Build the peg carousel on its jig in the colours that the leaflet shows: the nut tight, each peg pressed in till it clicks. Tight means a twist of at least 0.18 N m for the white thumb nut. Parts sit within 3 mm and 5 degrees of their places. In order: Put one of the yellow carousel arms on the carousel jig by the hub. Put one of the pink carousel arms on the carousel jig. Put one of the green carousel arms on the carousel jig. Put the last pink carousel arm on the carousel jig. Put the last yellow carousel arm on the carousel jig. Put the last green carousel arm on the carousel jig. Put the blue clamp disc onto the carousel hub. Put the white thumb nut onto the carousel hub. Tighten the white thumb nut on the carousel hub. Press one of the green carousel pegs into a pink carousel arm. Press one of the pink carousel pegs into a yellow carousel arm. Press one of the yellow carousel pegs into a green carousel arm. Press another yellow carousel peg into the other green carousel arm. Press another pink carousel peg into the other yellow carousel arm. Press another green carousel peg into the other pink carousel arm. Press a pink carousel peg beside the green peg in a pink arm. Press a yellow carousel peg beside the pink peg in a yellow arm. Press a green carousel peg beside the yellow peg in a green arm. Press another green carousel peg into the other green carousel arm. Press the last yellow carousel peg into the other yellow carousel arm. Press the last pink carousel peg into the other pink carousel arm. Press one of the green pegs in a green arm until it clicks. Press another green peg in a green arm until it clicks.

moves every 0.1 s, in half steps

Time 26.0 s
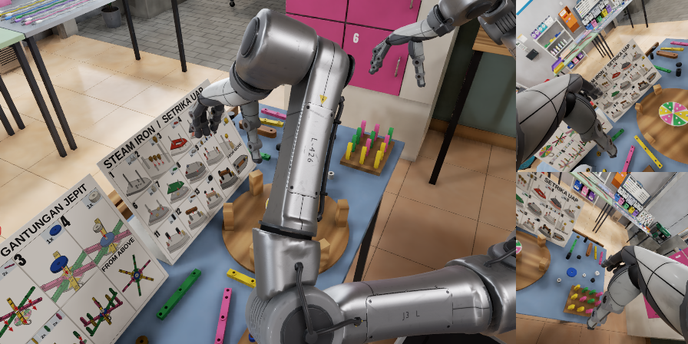C541 R582616476500600500426500567104t509490633i525612635m507613635r489613631e659598514 L486602392500600500574500433104t509510633i525388635m507387635r489387631e509616315

R503498501 L504498500
hold
Lr499511501
L502498499r499545493
Li501500500r500563468
Lr501555444
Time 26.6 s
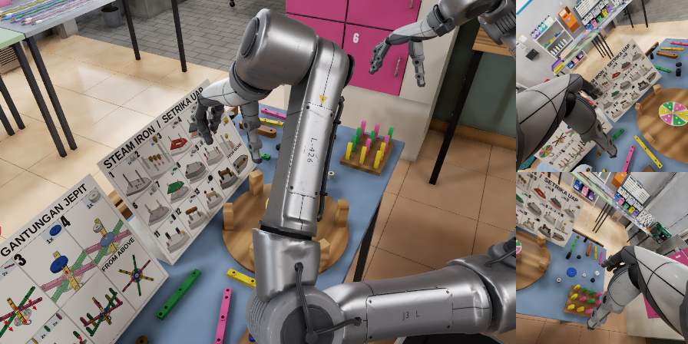C541 R581616476500600500426500567104t509490633i525612635m507613635r489613631e659598514 L486602392500600500574500433104t509510633i525388635m507387635r487431623e509616315

Lr502526449
hold
hold
Lt500498501i500501500r500499498
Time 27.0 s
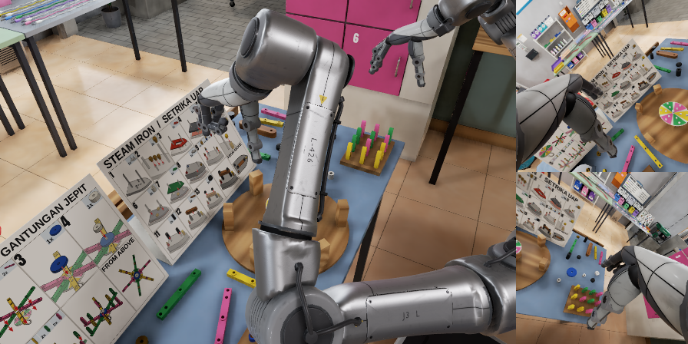C541 R581616476500600500426500567104t509490633i525612635m507613635r489613631e659598514 L486602392500600500574500433104t509510633i526388635m507387635r489457572e509616315

L506502499500502500500t501494501i500504501m500504500e501500495
L508508498500504500500t501491501i500508501m500507500e506498483
L510518494500508500500t502490500i500510500m500510500e512496465
R503498498 L513526490500514500500t501493500i500511500m500511500e518496452
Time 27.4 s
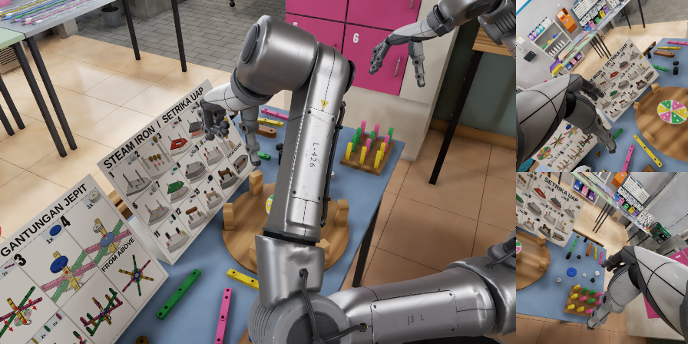C541 R581616476500600500426500567104t509490633i525612635m507613635r489613631e659598514 L487605392500600500572499430090t510502635i526396636m506394635r489456572e510615310

L515534486501520502500i500509500m500511500e523498444
L517540485500524500500t500498499i500509500m500511500e519508446
L519540484502528499500t501495500i500510500m500511500
L520542483502530499500t501491500i500510500m500511500
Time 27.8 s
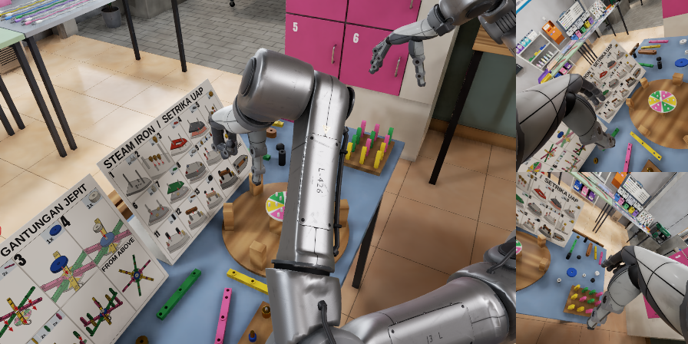C541 R582616476500600500426500567104t509490633i525612635m507613635r489613631e659597514 L490613389500600500558500419072t511496634i526408636m506408635r489456572e515616298

L519542484500532500500t502490500i500510500m500511500
L516538488500532500500t502490500i500510500m500511500e509528476
L514538489502532499500t502490500m500510500e506532483
L514538489501532497500t502490500i500506500m500505500
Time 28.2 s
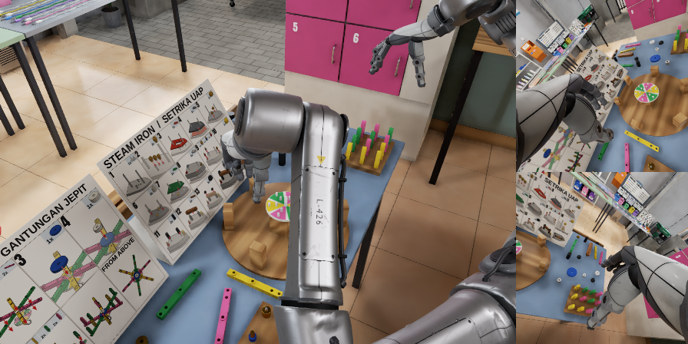C541 R582616476500600500426500567104t509490633i525612635m507613635r489613631e659598514 L494623386500600500536500407047t513484634i526421636m506422635r489456572e519621290

L515536486499532498500t502490500i500505500m500503500
L516536488500534500500t500497499i500505499m500503499r500500499
L516536488500534500500t501484496i499511497m500510497r500500497
L516538488500532500500t500499500i500501500m500501500r501500500
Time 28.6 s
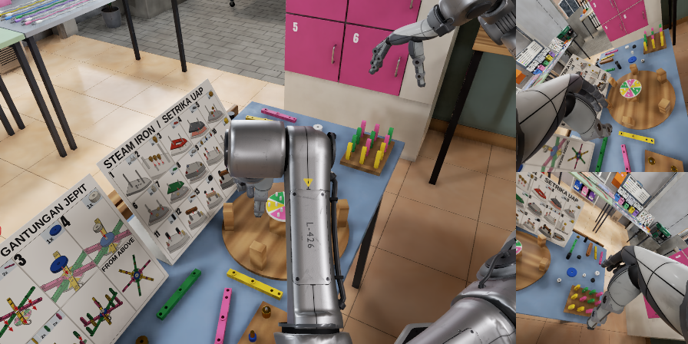C541 R582616476500600500426500567104t509490633i525612635m507613635r489613631e659598514 L496630384500600500514500401034t514476634i526426635m506426635r489456571e521625286

R503500501 L516538488500532500500t500499500i500499500m500500501
L516536488499532498500t499504502i500495502m500495502r500500501
L516538488499532498500
L516540488500532500500i500498500
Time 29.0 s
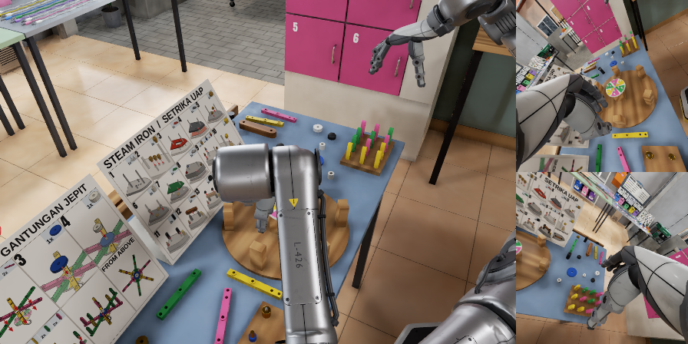C541 R581616476500600500426500567104t509490633i525612635m507613635r489613631e659598514 L499639381500600501490501401031t515473634i525426636m506427635r489456571e521632285

L516544488498532501500
L516550488497532499500
L514558489499532498500
L514564492500530500500
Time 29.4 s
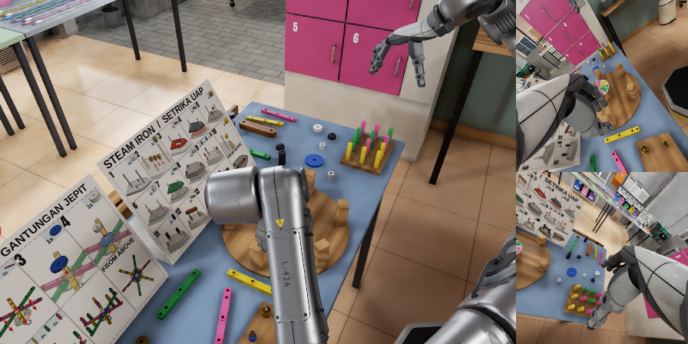C541 R582616476500600500426500567104t509490633i525612635m507613635r489613631e659598514 L503652378500600500462501407032t515473634i525425635m506426635r489456571e521640285

L509564492498520501500
L506558494497510499500
L505548497500504500500
L504536500
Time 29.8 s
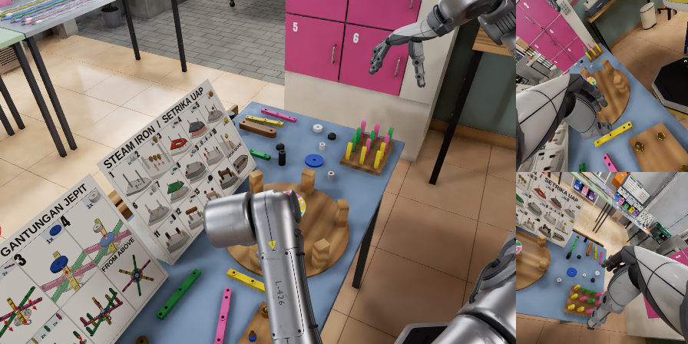C541 R581616476500600500426500567104t509490633i525612635m507613635r489613631e659598514 L504665377500600500453500412032t515473634i525425635m506426635r489456571e522648283

L504524500
L503512501
L503504501
hold
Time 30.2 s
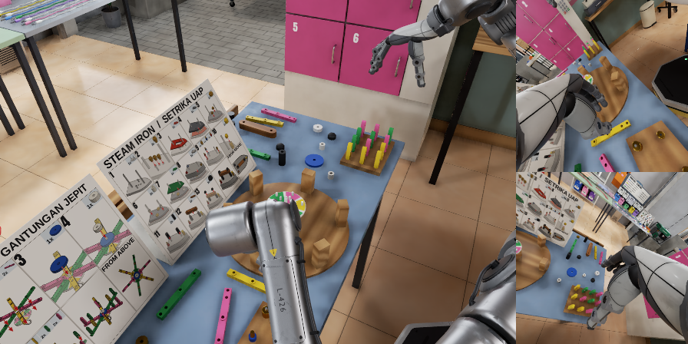C541 R581616476500600500426500567104t509490633i525612635m507613635r489613631e659598514 L504669377500600500453500412032t515473634i525425635m506426635r489456571e523650283

hold
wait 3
L504496500
hold
L504496500
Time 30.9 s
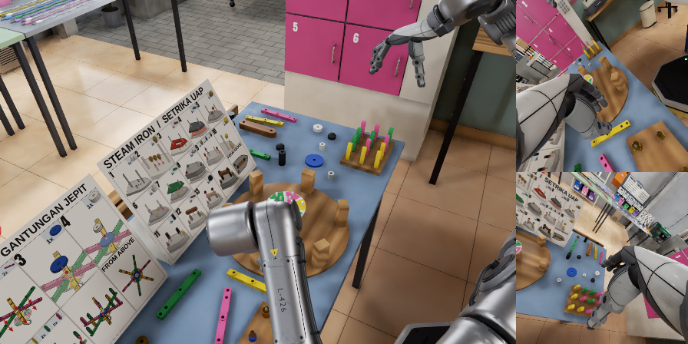C541 R581616476500600500426500567104t509490633i525612635m507613635r489613631e659598514 L504669377500600500453500412032t515473634i525425635m506426635r489456571e523650283

hold
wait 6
L503504501
L503510501
L503520501502500499500
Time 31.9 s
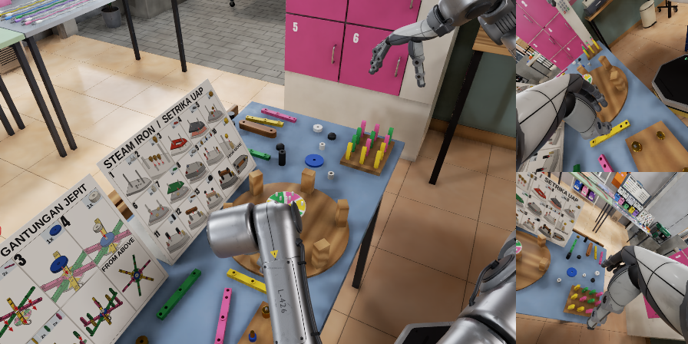C541 R581616476500600500426500567104t509490633i525612635m507613635r489613631e659598514 L504671377500600500453500412032t515473634i525425635m506426635r489456571e523651283

L501532502
L500540500503500498500
L498544501505500497500
L498542501503500498500
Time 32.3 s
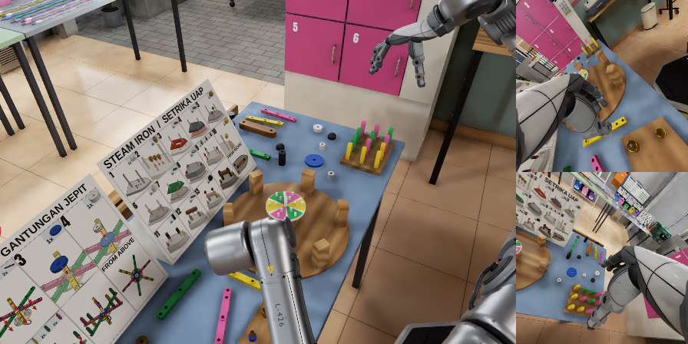C541 R581616476500600500426500567104t509490633i525612635m507613635r489613631e659598514 L503680377503600503453504412032t515473634i525425635m506426635r489456571e525657282

L500536500503500501500
L500524500503500501500
L502512499
L502504499
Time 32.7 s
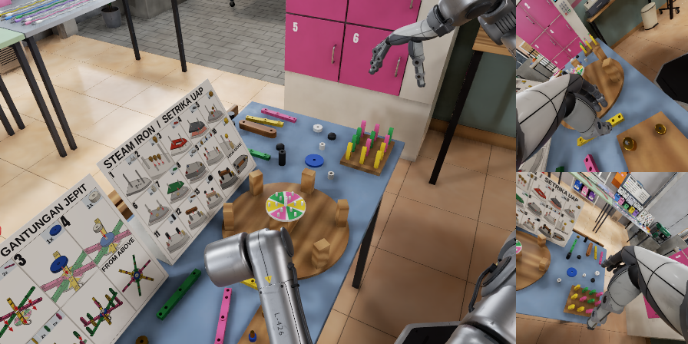C541 R581616476500600500426500567104t509490633i525612635m507613635r489613631e659598514 L503685377503600505453505412032t515473634i525425635m506426635r489456571e527661281

hold
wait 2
L503500501
L503502501
L503504501
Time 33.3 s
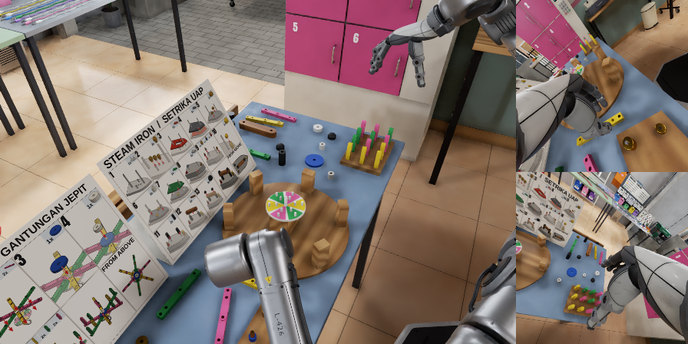C541 R581616476500600500426500567104t509490633i525612635m507613635r489613631e659598514 L503686378502600504453505412032t515473634i525425635m506426635r489456571e527661281

L504506500
L504510500
L503514501
L503516501
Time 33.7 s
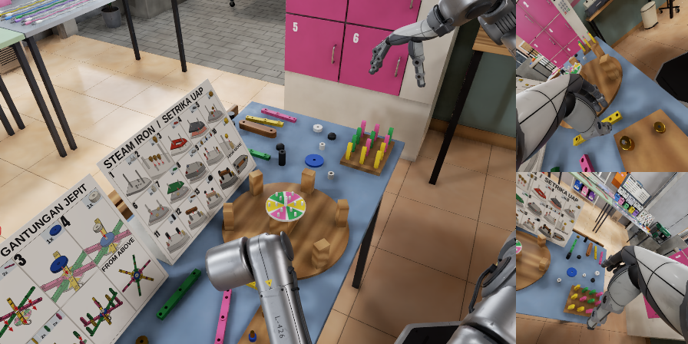C541 R582616476500600500426500567104t509490633i525612635m507613635r489613631e659598514 L503689378503600504453505412032t515473634i525425635m506426635r489456571e527662281

L503518501
L503516501
L502514499
L502512499
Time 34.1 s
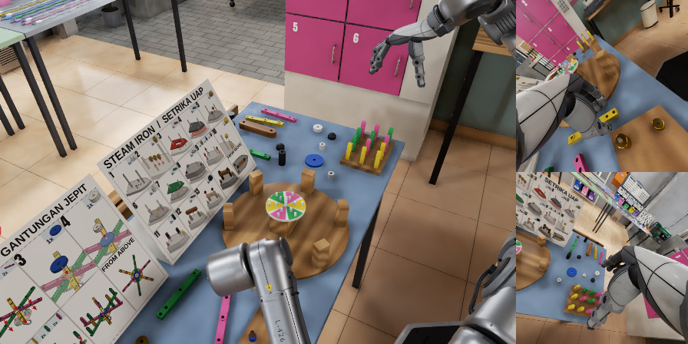C541 R581616476500600500426500567104t509490633i525612635m507613635r489613631e659598514 L503693378503600504453505412032t515473634i525425635m506426635r489456571e528664281

L503508498
L503504498
hold
L503500501t500501500
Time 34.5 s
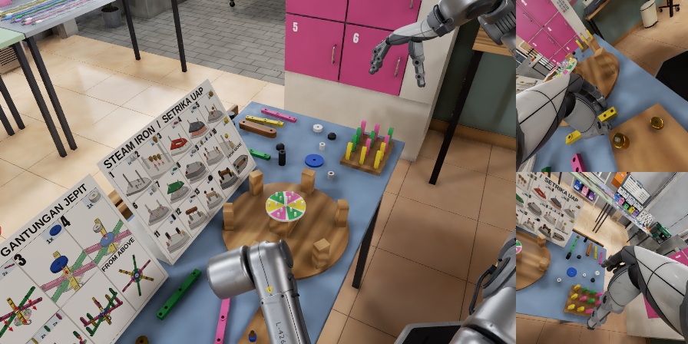C541 R582616476500600500426500567104t509490633i525612635m507613635r489613631e659598514 L503694378502600504453505412031t515472634i525425635m506426635r489456571e529665281

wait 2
L502498499t500502500
Lt500499500i500501500m500502500
Lt500497500i500504500m500504500
L502500499
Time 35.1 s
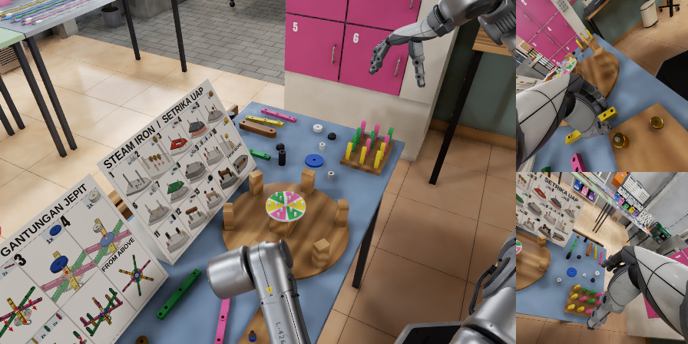C541 R581616476500600500426500567104t509490633i525612635m507613635r489613631e659598514 L503694377502600504453505412027t515471634i525427635m506428636r489456571e529665281

Lt500501500i500501500m500501500
Lt501492498i500503499m500504498r500500499
Lt501483495i499507498m500508496r500500497
Lt502475492i499511497m500512495r500500497
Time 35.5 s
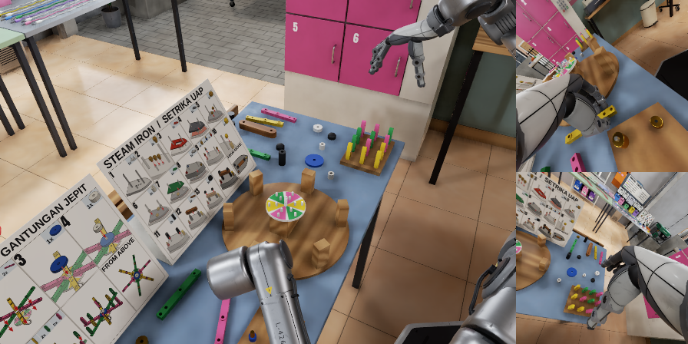C541 R581616476500600500426500567104t509490633i525612635m507613635r489613631e659598514 L503695377502600504453505412013t517462632i525432634m507433633r489456569e529665281

Lt501481494r500500497
Lt500491498i499505499m500506499r500500497
L504498500t499495498i499503499m500505499r500500497
L504500500t499498500i500501500m500502500r500500497
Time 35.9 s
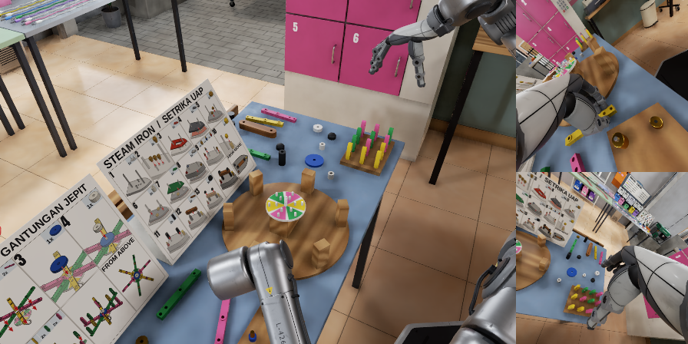C541 R582616476500600500426500567104t509490633i525612635m507613635r489613631e659598514 L503695377502600505453505412012t517462632i525433634m507434634r489456565e529665281

Lt499500500i500499500m500501500r500499497
L502502499t499502500m499500500r500499497
Lt499503500i500498500m500499500r500499498
Lt499502501i500500501m500501500r500499500
Lt499502501r500500502
Lt499499500i500502500m500503499
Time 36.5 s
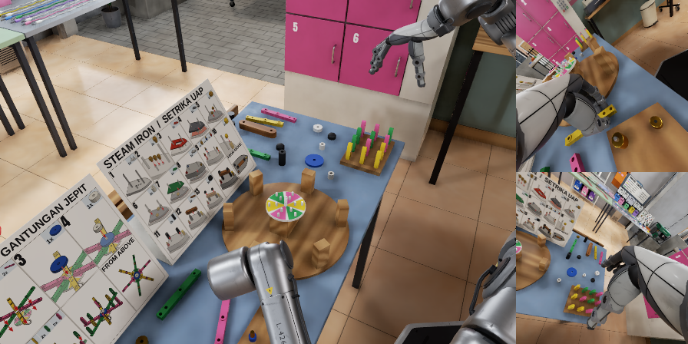C541 R582616476500600500426500567104t509490633i525612635m507613635r489613631e659598514 L503695377502600504453505412014t516463633i525431635m507433635r489455564e529666281

Lt499498500i500503499m500503499
Lt500489497i500506498m499507497
Lt501480493i499510497m499511496r500500499
Lt502478491i499511497m499512495r500499498
